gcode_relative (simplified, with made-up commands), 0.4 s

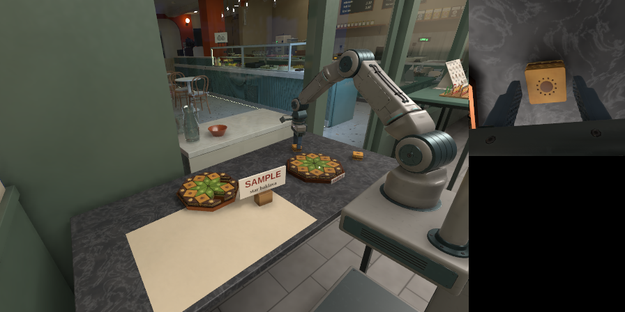R 632 -153 897, 0 1 -100, 82 -58 0, 58. Base. Camera -89 812 1415, 72 -53 -44, -61 -79 -6

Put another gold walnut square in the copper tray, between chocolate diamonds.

G91 G1 X0.0 Y0.0 Z0.0 A0.0 B0.0 C0.0 S40.7
